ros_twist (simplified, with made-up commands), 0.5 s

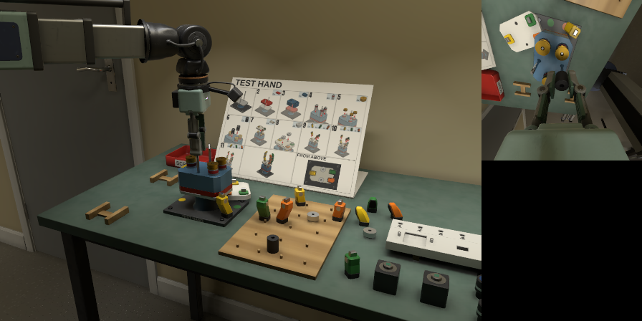R 545 -343 170, 0 0 -100, -96 -29 0, 22. Base. Camera -176 -850 456, 82 45 -35, 47 -88 -2

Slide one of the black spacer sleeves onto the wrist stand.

twist: {linear: {x: -0.001, y: 0.003, z: -0.074}, angular: {x: 0.00, y: 0.00, z: 0.00}}
gripper: {position: 0.000}
cmd_vel: {linear: {x: 0.000, y: 0.000}, angular: {z: 0.000}}
